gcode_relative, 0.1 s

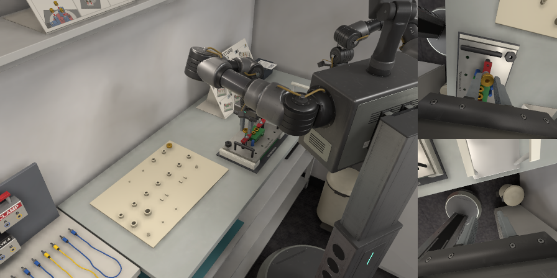R 428 -253 200, 0 0 -100, 50 -87 0, 44. L 441 187 141, 0 0 -100, 88 47 0, 27. Base. Camera -552 832 1043, 70 -33 -63, -43 -90 0

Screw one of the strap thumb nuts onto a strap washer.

T2 G91 G1 X0.8 Y-0.5 Z-4.4 A0.0 B0.0 C0.0 S0.0
